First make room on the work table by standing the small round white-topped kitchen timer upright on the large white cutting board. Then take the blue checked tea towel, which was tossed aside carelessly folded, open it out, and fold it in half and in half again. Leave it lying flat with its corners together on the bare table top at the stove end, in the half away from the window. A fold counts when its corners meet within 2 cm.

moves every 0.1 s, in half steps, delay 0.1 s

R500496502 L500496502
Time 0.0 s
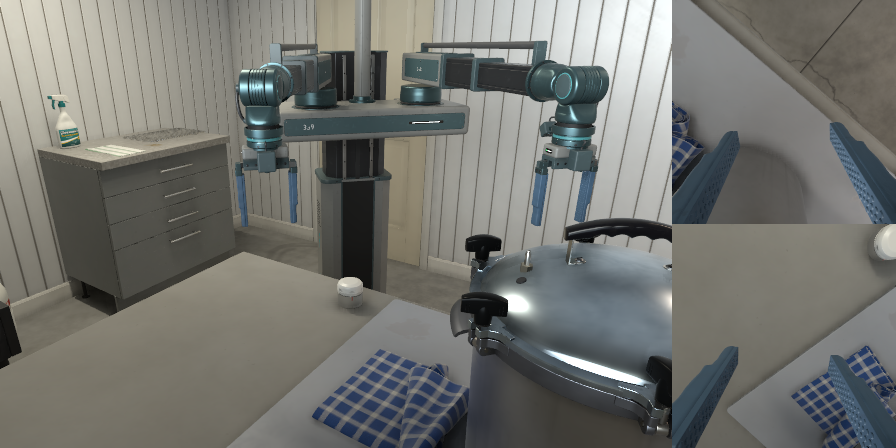C520 R469577462500600499598500520080e470514488 L605577461500600500598500520080e599514485

R509496513 L502496516
R525496531 L506496537
R544496555 L511496564
R560496575 L516496588
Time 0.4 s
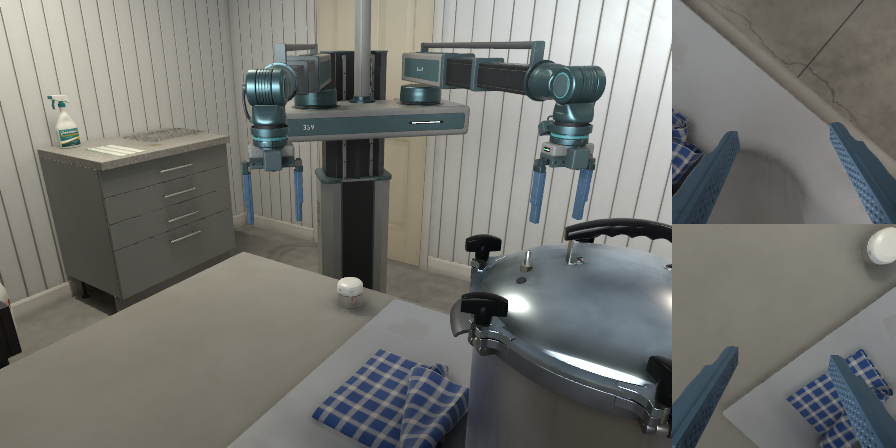C520 R474577468500600500598500520080e475514494 L606577468500600500598500520080e600514493

R569496586 L519496601
R571496586 L519496603
R569496584 L517496600
R569498584 L517496602
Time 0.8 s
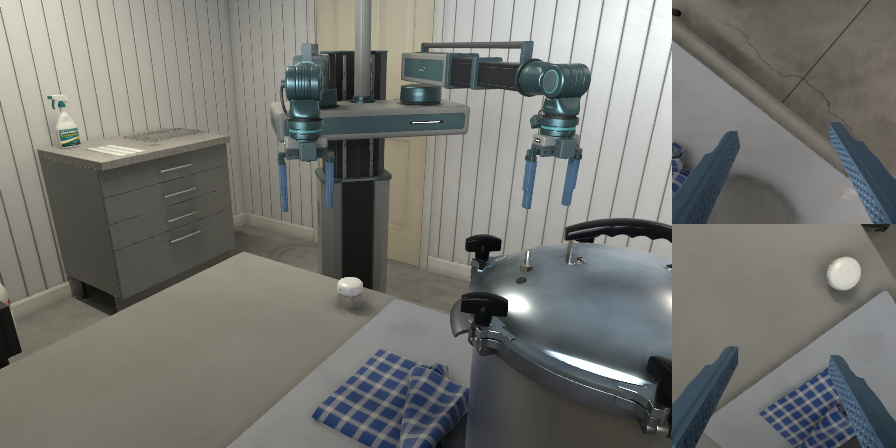C520 R491577489500600499598501520080e488514513 L611577493500600500598500520080e603514515

R569496584 L517496602
R569498586 L517496602
R558496575 L515496586
R544498557 L511498568
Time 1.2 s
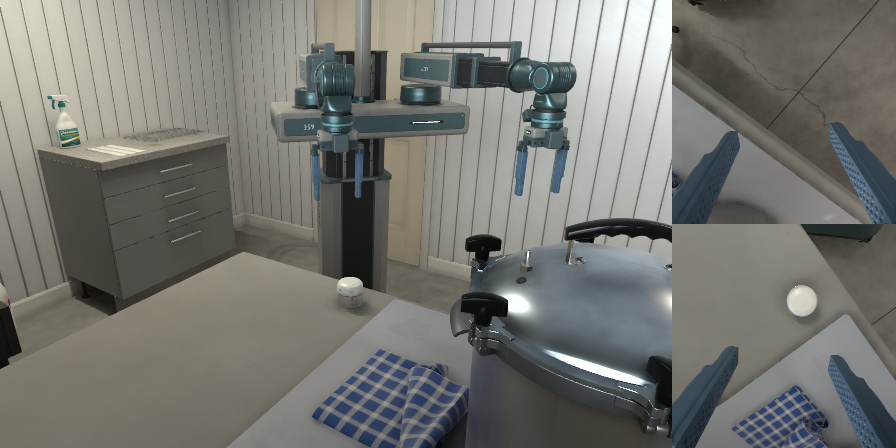C520 R504577505500600499598501520080e500514530 L614577512500600500598500520080e605514535

R527498533 L506498539500500500500
L502498516
R502498502
hold
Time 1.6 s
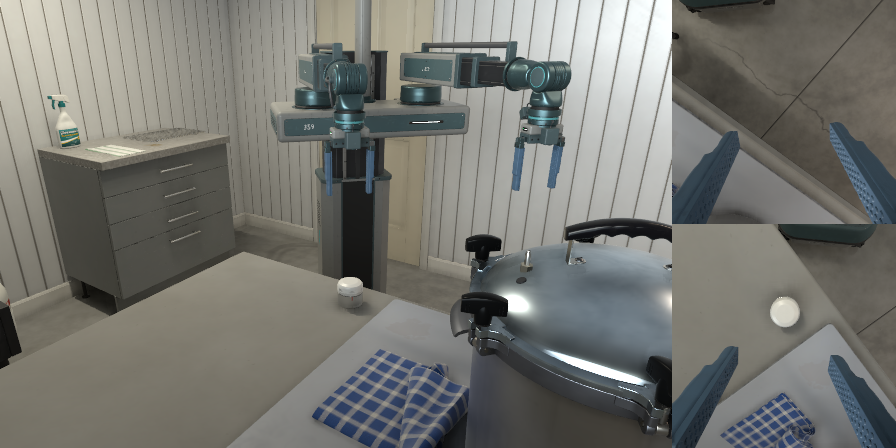C520 R508577509500600499598500520080e502514534 L615577517500600500598500520080e606514541

hold
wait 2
R498498504 L500498504
hold
hold
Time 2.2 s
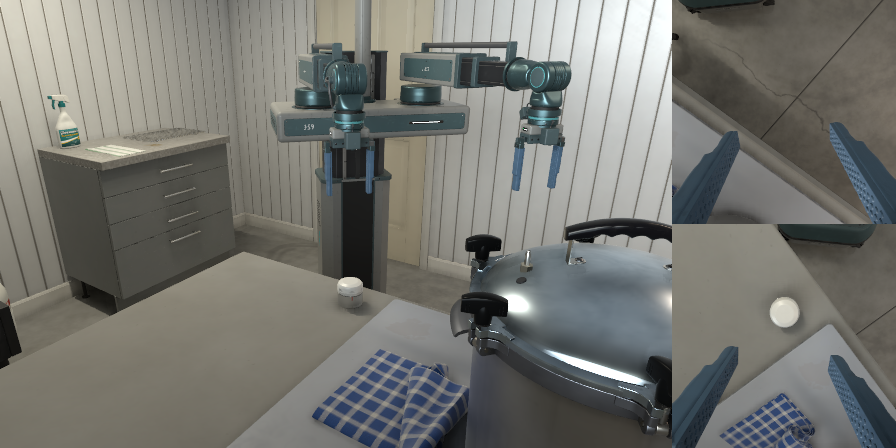C520 R508577509500600500598500520080e502514534 L615577517500600500598500520080e606514541

hold
R504498496502500500500
R507498491
hold
R500498500
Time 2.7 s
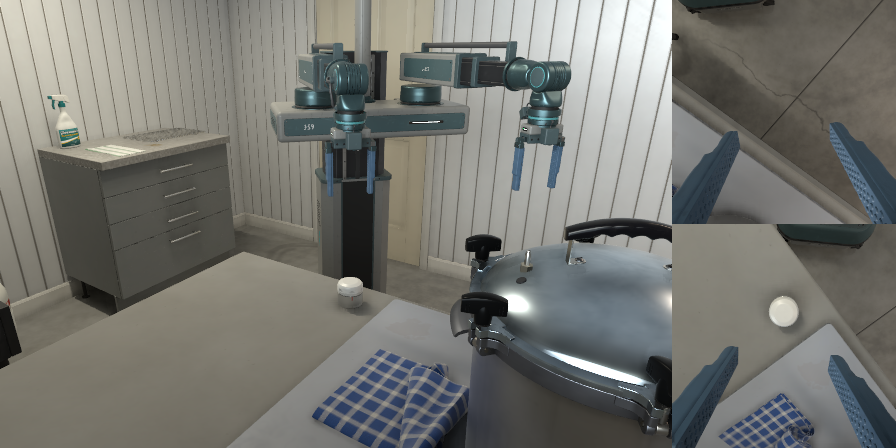C520 R509577508500600501598500520080e503514532 L615577517500600500598500520080e606514541

hold
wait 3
R500502502 L498502502
R500510502e500512500 L498510502e498512500
R500520502e500522500 L500518502e500522500
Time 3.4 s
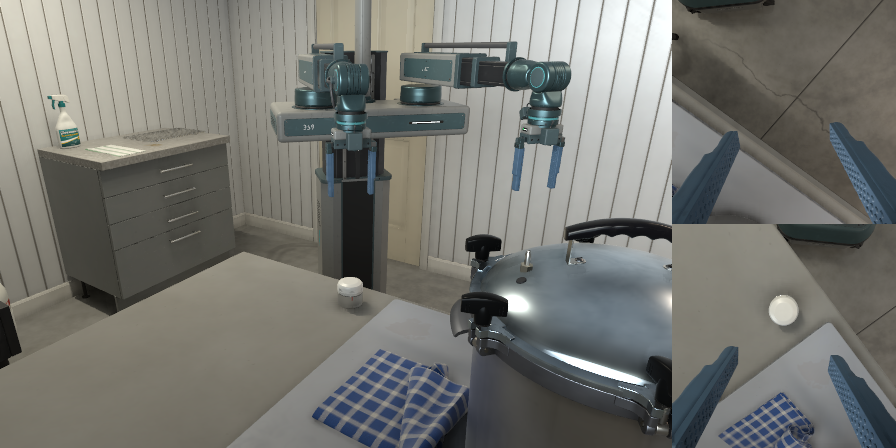C520 R509578508500600501598500520080e503515532 L615578517500600500598500520080e605515541

R500528502e500530500 L500528502e500530502
R500536502e500538500 L500536502e500538500
R500542502e500542500 L500542502e500542500
R500550502e500544500 L500550502e500544500
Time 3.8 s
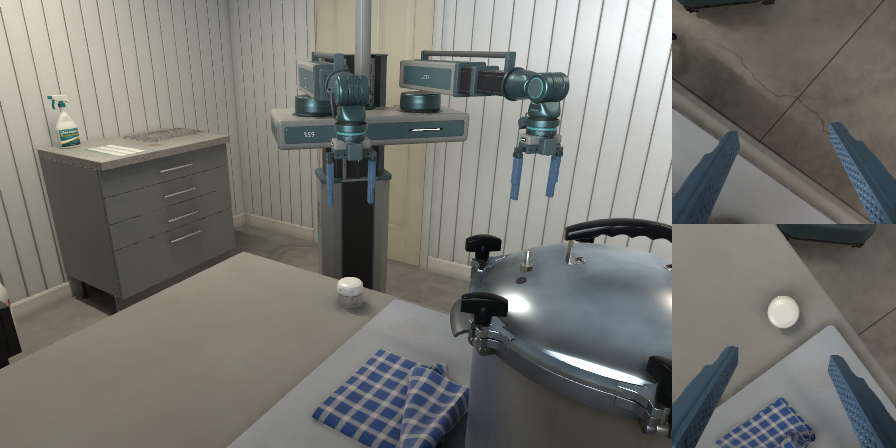C520 R509585508500600501598500520080e503523532 L615585517500600500598500520080e605523541

R498554502e500542500 L500554502e500542500
R498554502e500542500 L500554502e500542500
R500552502e500542500 L500552502e500542502
R500554502e500542500 L498554502e500542502
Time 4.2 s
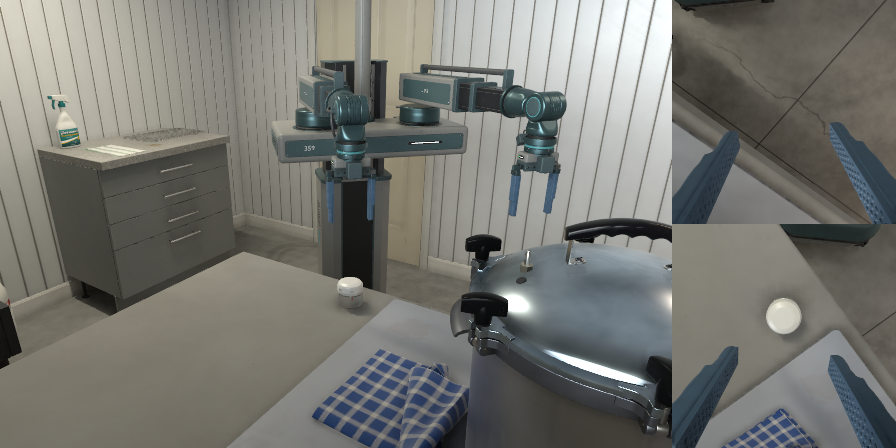C520 R508596508500600500598500520080e503533532 L615596517500600500598500520080e606533540

R500554502e500542500 L498554502e498542502
R500552502e500542500 L500552502e500542502
R500552502e500542500 L500552502e500542502
R500554502e500542500 L500552502e500542502
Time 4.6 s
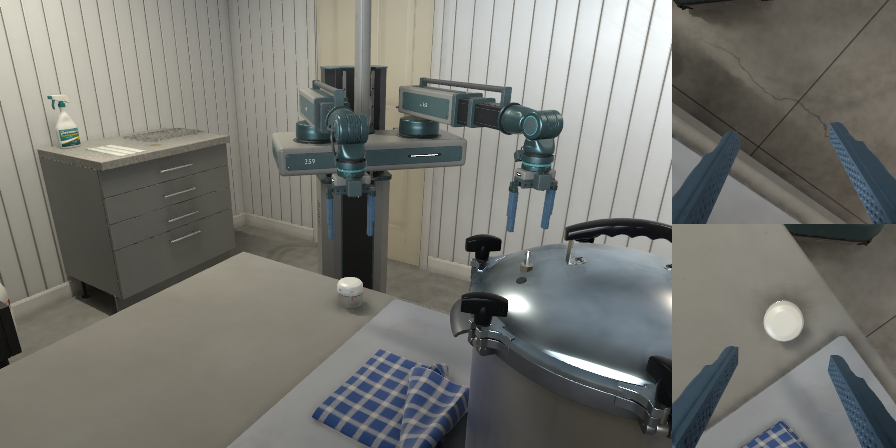C520 R509606508500600500598500520080e503543532 L615606517500600500598500520080e606543540

R500554502e500544500 L500552502e500544502
R500552502e500542500 L500552502e500542502
R500552502e500542500 L500552502e500542502
R498556502e500542500 L500554502e500542500
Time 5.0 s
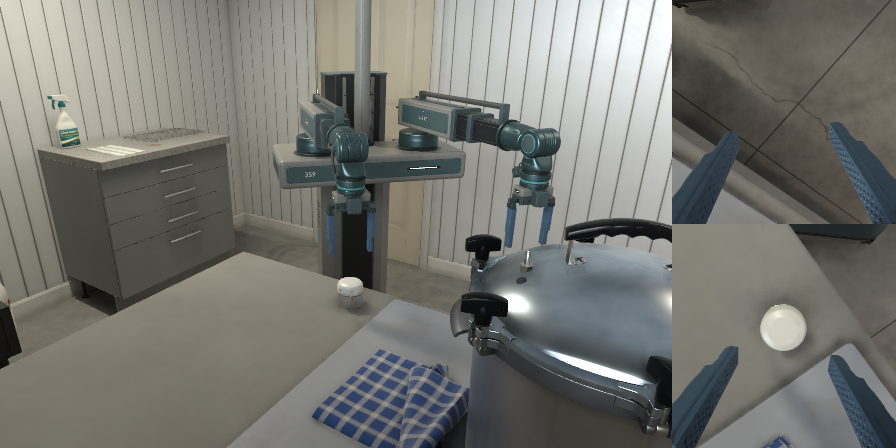C520 R509615508500600500598500520080e503553532 L615615517500600500598500520080e606553541

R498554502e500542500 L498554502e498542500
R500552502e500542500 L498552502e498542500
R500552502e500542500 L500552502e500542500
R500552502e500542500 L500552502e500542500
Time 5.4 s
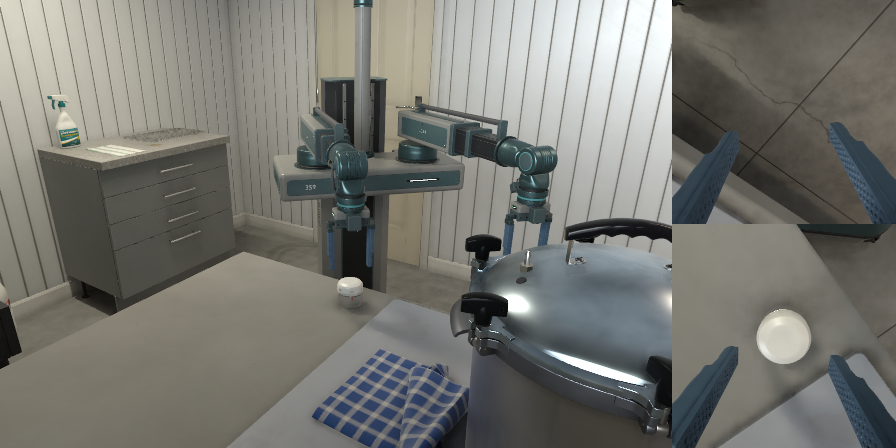C520 R509626508500600500598500520080e503564532 L615626517500600500598500520080e605564541

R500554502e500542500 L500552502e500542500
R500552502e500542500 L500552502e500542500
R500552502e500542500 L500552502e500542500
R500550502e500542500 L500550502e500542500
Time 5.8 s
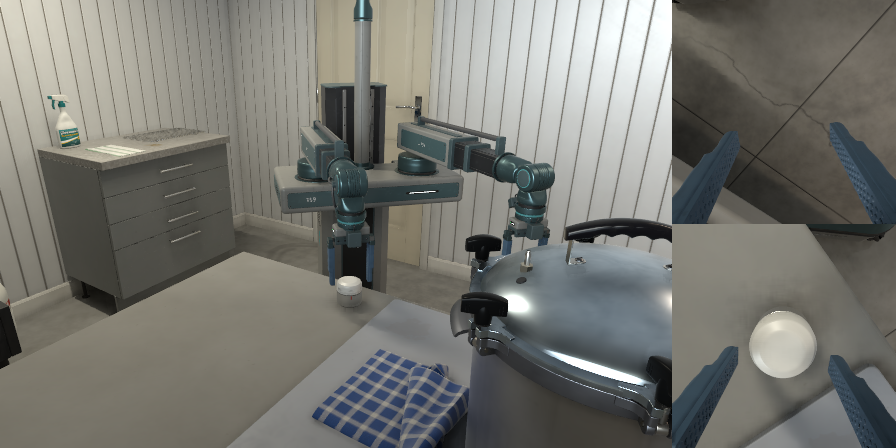C520 R509635508500600500598500520080e503573532 L615635517500600500598500520080e605573541

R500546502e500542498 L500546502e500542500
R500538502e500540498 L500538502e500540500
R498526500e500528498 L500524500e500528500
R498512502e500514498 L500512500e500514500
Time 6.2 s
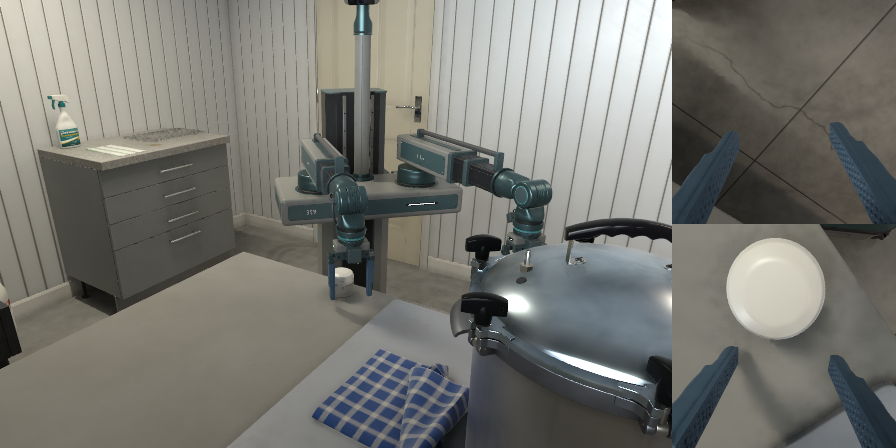C520 R508645508500600501598500520080e503582532 L615645517500600500598500520080e606582541

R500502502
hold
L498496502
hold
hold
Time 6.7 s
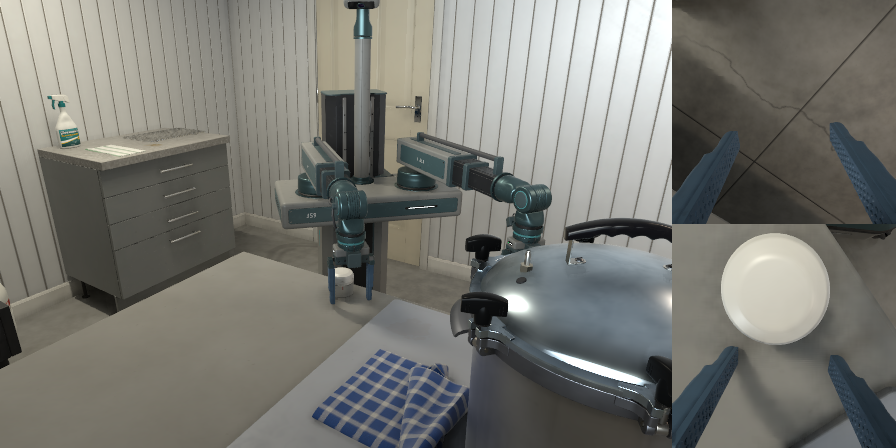C520 R509645508500600501598500520080e503582532 L614645517500600500598500520080e605582540

R500496502 L500496502
R500486502e500488500 L500486502e500488502
R500470502e500472500 L500470502e500472502
R498454502e500462498 L500454502e500462502
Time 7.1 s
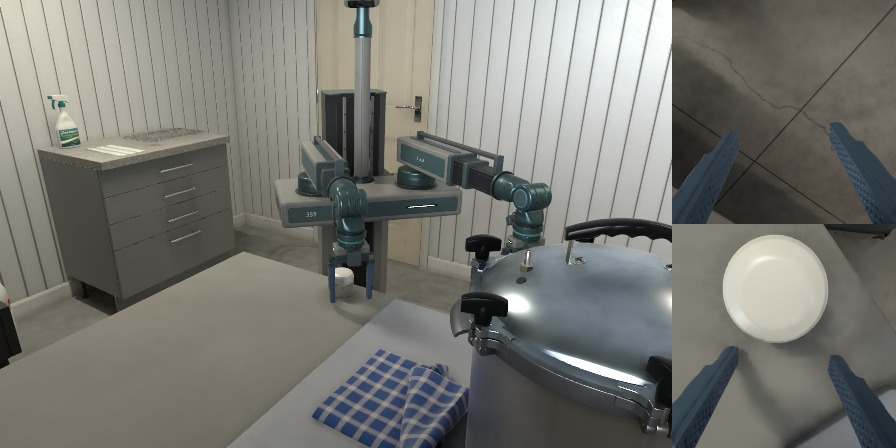C520 R509641508500600501598500520080e503580532 L615641517500600500598500520080e605580541

R498444502e500456498 L500444502e500456502
R500442502e500456498 L500442502e500456502
R500442502e502456498 L500442502e500456500
R500450502e500458498 L500450502e500458500
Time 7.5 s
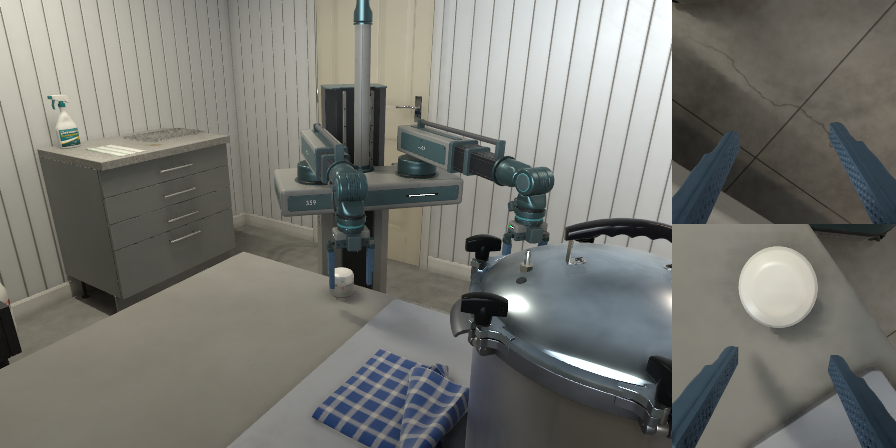C520 R508631508500600501598500520080e503570532 L615631517500600500598500520080e605570541

R500466500e500468498 L500464502e500468500
hold
R500498502
hold
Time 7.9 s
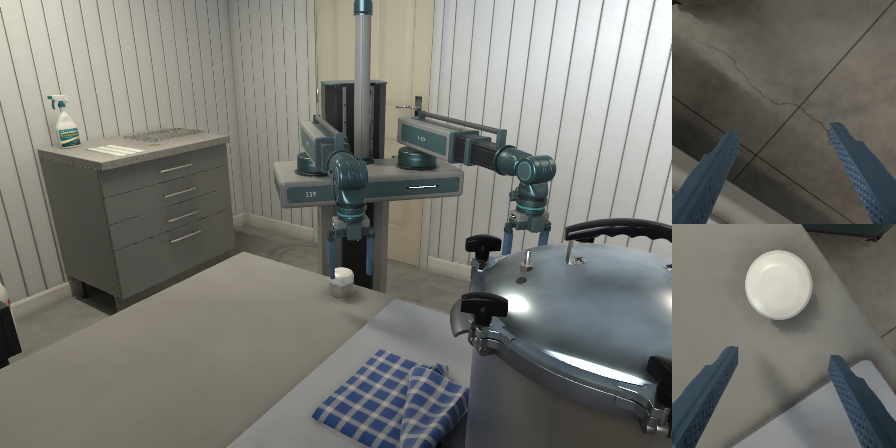C520 R509628508500600501598500520080e503565532 L615628517500600500598500520080e606565541

hold
hold
R489498527500502500500
R478498554
R473498565498504500500
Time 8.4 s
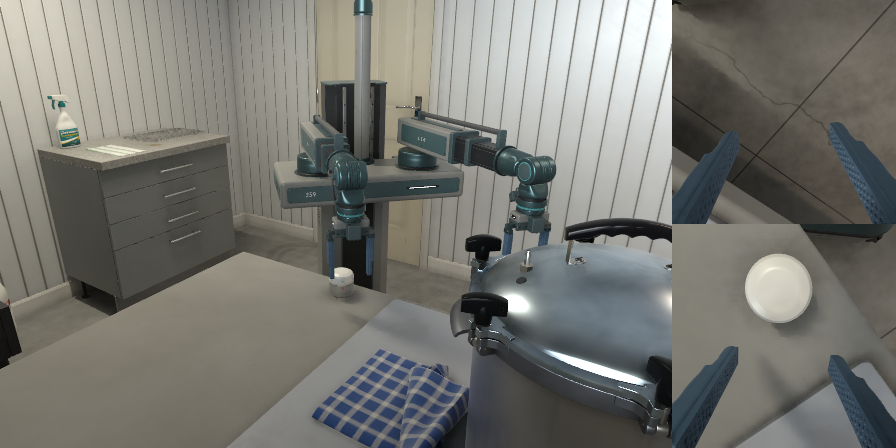C520 R506628513500600501598500519080e501566538 L615628517500600500598500520080e606566541

R475498560
R486498535
R497498512
R500498502 L500498500
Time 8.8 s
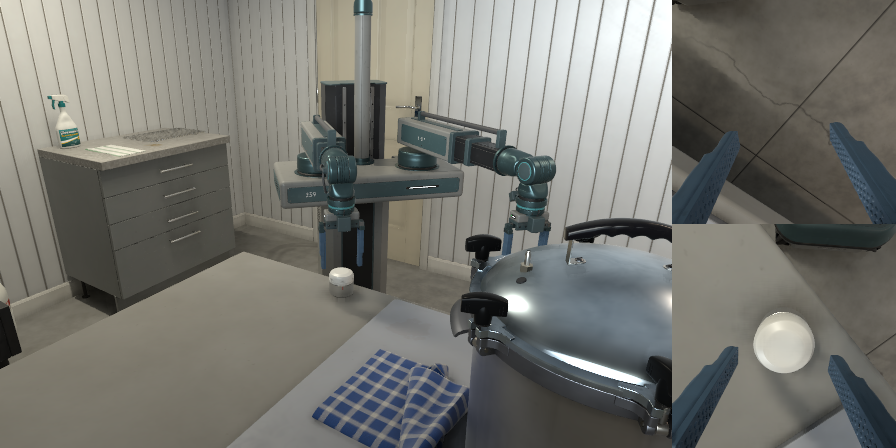C520 R503628521500600500598500518080e498566546 L615628517500600500598500520080e606566541

hold
hold
R500508500e500510498 L498508502e498510502
R500524502e500526498 L498524502e498526502
R500538502e500538500 L500538502e500538502
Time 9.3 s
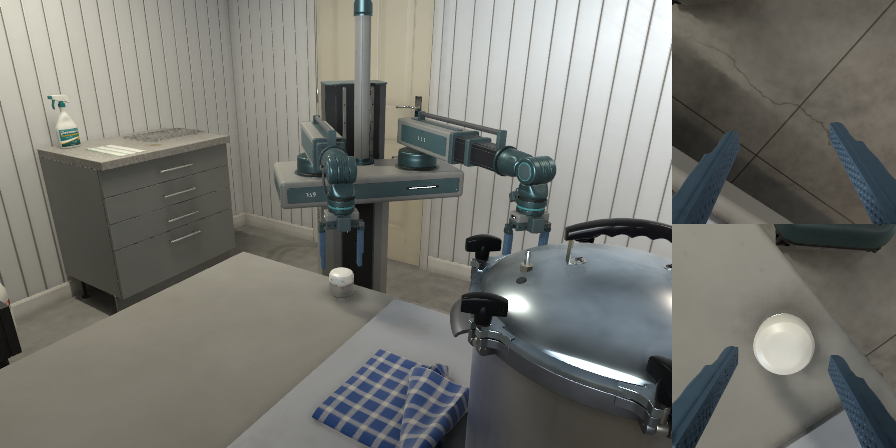C520 R503630521500600500598500518080e498568546 L614630517500600500598500520080e605568541

R500548502e500544500 L500548502e500544500
R500552500e500544498 L500552502e500544500
R500552502e500544500 L500552502e500544500
R498546502e500542500 L500546500e500542500
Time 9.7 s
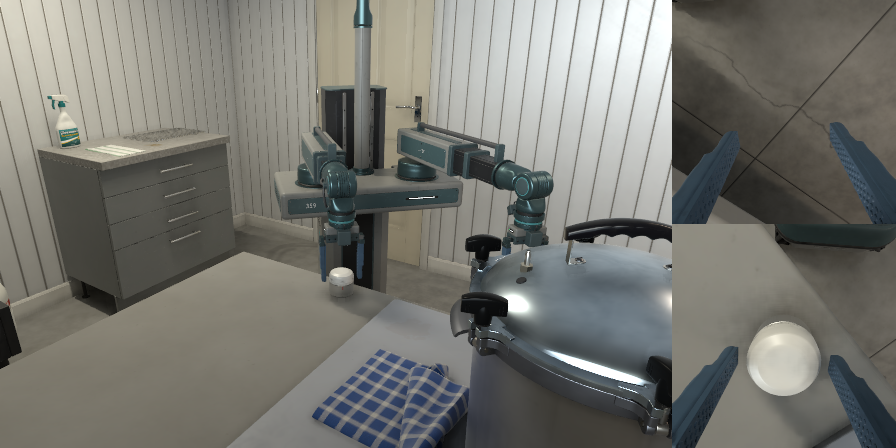C520 R503640521500600500598500518080e498578546 L614640517500600500598500520080e605578541

R498532502e500534500 L500532500e500534500
hold
hold
hold
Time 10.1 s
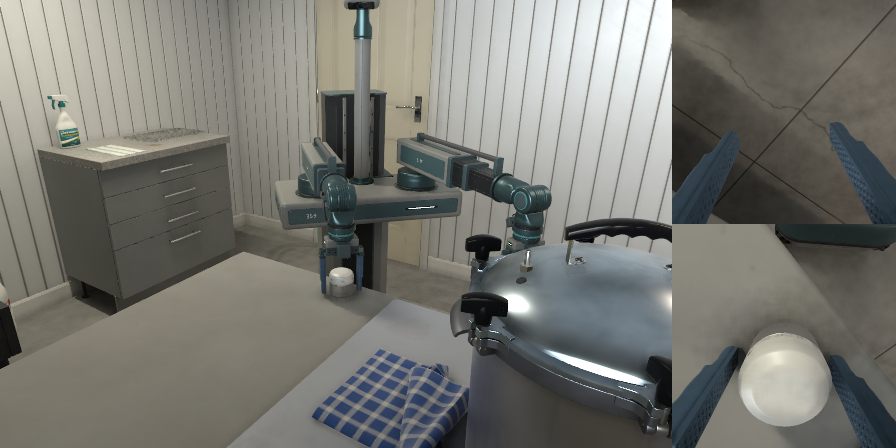C520 R503646521500600500598500518080e498583546 L615646517500600500598500520080e605583540

hold
R500498500500500500460
R500498502500500500460
R500498502500500500460
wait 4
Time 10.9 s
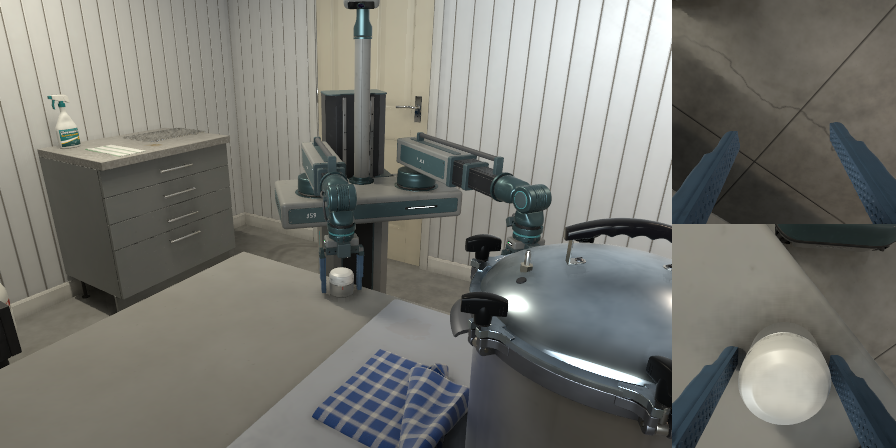C520 R503645521500600500598500518078e498583546 L615645517500600500598500520080e605583540

R500498502500500500460
R500498502500500500460
R500498502500500500490
R500498502500500500490
R500498502500500500490
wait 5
R500494502 L500494502
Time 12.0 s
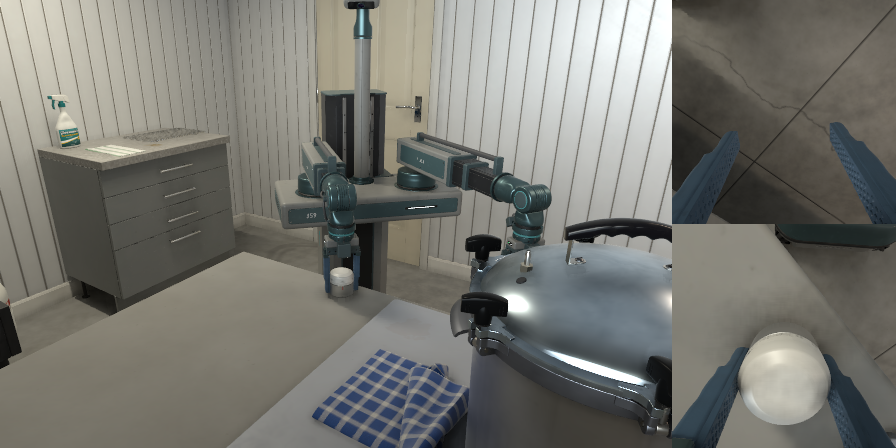C520 R503645521500600500598500518061e498583546 L615645517500600500598500520080e605583540

R500482502e500486500 L500482502e500486502
R500466500e500468500 L500466502e500468502
R500454500e500460500 L500454502e500460502
R500450502e500456500 L500450502e500456502
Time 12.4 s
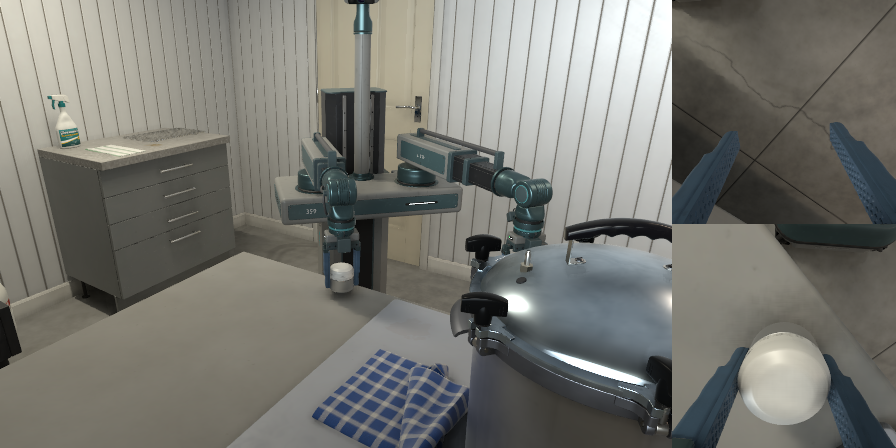C520 R503638521500600500598500518061e498576546 L615638517500600500598500520080e606576541

R500454502e500458502 L500454502e498458502
R500466502e500470500 L500466502e498470502
hold
hold
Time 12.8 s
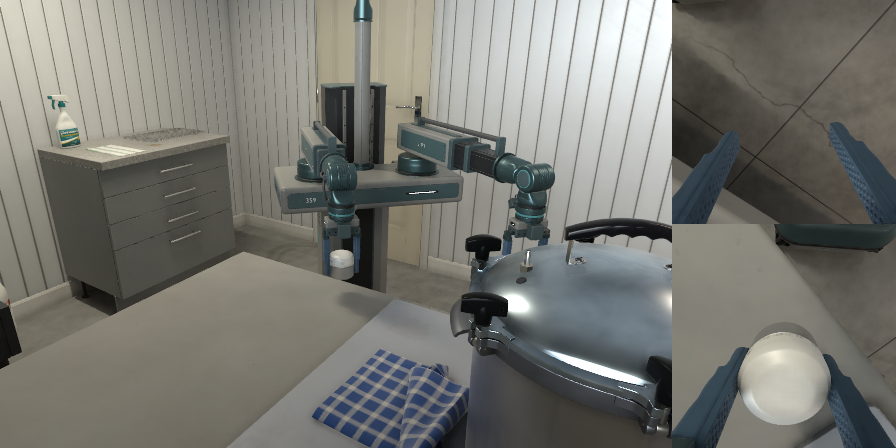C520 R503633521500600500598500518061e498570546 L615633517500600500598500520080e606570541

R500498500
R509496495
R520496486500496500500
R535496474500494500500
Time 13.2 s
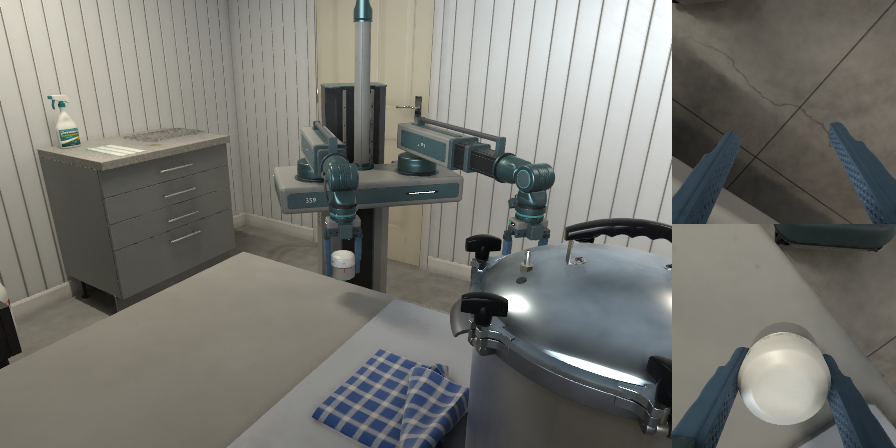C520 R505633520500600500598500519061e500570544 L615633517500600500598500520080e606570541

R550496463500492500500
R564496453500490500500
R577496444498488500500
R585496437498486498500
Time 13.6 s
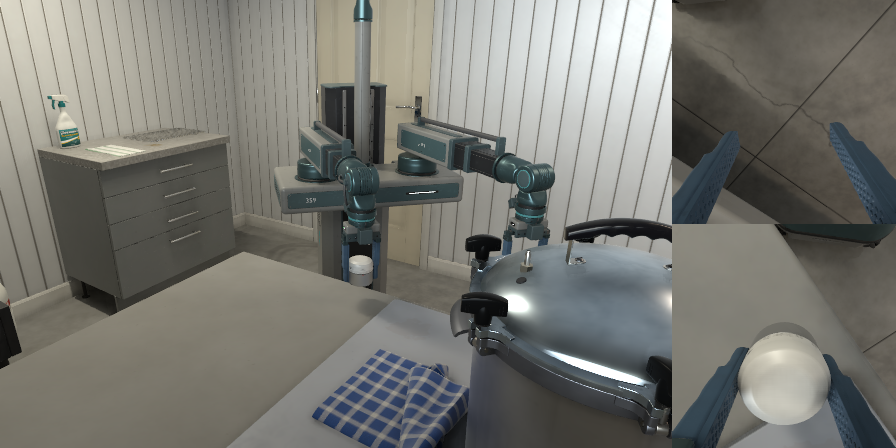C520 R522633507499600500596501528061e512570533 L615633517500600500598500520080e606570541

R588496435500484498500
R588496435500484500500
R587496437498486500500
R588496435498488498500
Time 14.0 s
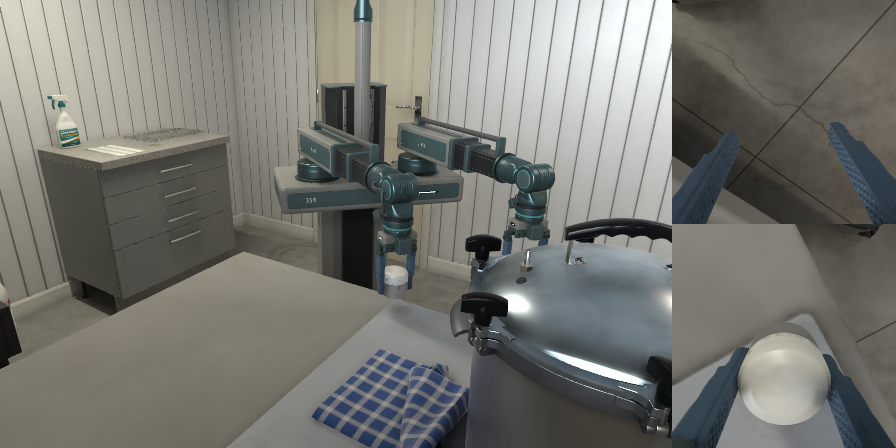C520 R539633494499600500593501537061e529570518 L615633517500600500598500520080e606570541

R588496435500490498500
R588496433500490500500
R588496435500490500500
R588496435500492498500
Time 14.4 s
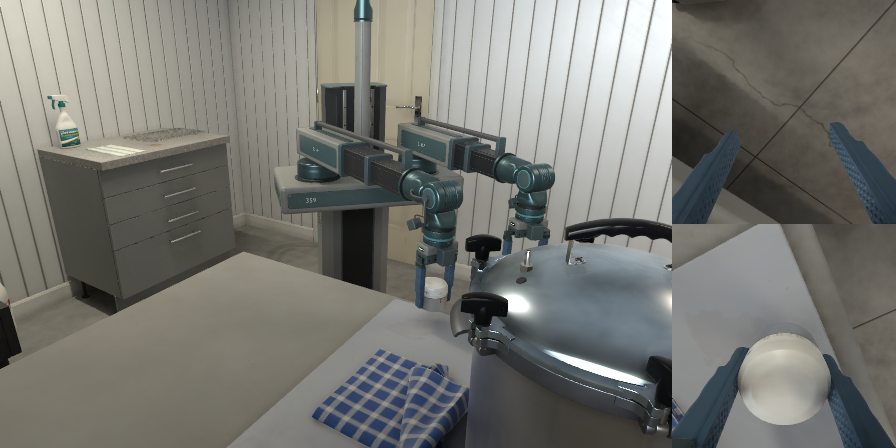C520 R559633479499600500589500545061e547570501 L615633517500600500598500520080e606570541

R588496435498492498500
R585496437498492500500
R579496440500492500500
R568496451500494500500
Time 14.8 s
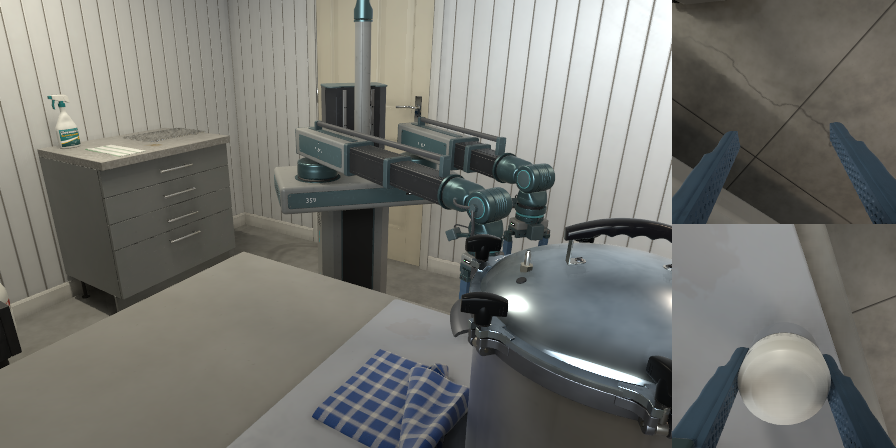C520 R578633465499600500587500550061e565570486 L615633517500600500598500520080e606570541

R555496460498496500500
R537494472498496498500 L498496502
R524494483
R511496493
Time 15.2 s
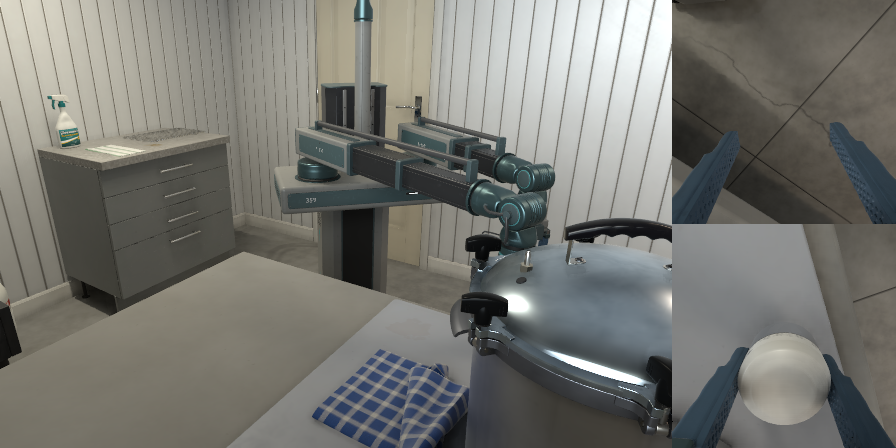C520 R588633458500600500585500552061e573570479 L615633517500600500598500520080e605570541

R502496500500500500500
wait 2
R500500500 L498502502
R500514500e502518498 L498516502e500518500
R498530502e502534498 L500530500e500534500
